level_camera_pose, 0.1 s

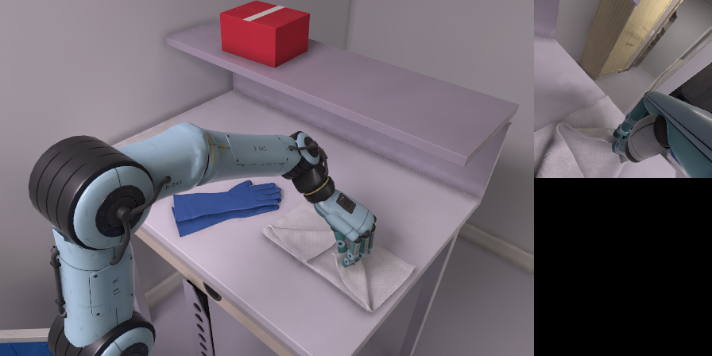R 184 714 666, 5 100 -2, 91 -5 -42, 0, tips 18 41 149, 26 59 149, 5 59 149, -15 58 145, -33 60 130. Camera 788, 0 61 79, 100 0 0
R546679416505600498591495458000t500500500i500500500m500500500r500500500l500500500

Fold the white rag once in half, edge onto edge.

R548677416505600498593495463000t501521494i498491496m500497498
